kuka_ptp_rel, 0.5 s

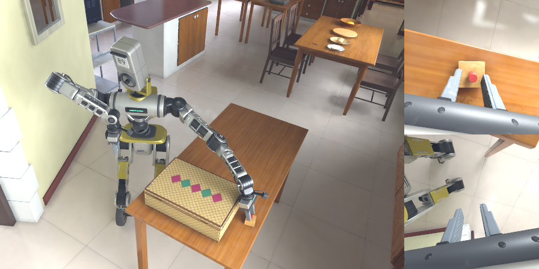R joints 140 24 -123 137 -61 55 0, 255 -87 200, 0 0 -100, 100 0 0, 32. L joints 61 49 -41 32 -133 74 39, 522 626 50, 14 27 -95, 88 -48 0, 36. Torso joints 386. Base. Camera 1526 287 1287, -80 4 -60, 0 100 8

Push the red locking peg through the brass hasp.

R: PTP_REL {A1 -0.03, A2 0.00, A3 -0.02, A4 -0.05, A5 0.01, A6 0.02, A7 -0.05}
L: PTP_REL {A1 0.49, A2 -0.60, A3 -0.16, A4 -1.40, A5 -0.18, A6 -0.57, A7 -0.53}
L: GRIP(30.7)
